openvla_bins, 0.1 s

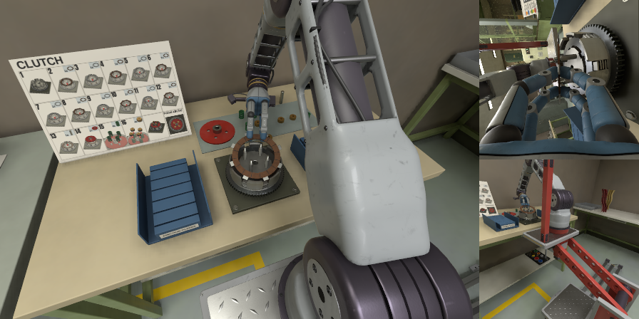R 47 -66 583, -6 93 -36, 2 37 93, 0, tips 19 -5 145, 18 6 146, -18 6 145, -18 -6 146. Base. Head -19 49. Camera 1373, 0 -65 -76

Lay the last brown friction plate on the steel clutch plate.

128 129 130 128 128 128 0 127 123 134 128 135 138 128 134 137 128 122 138 128 128 128 128 128
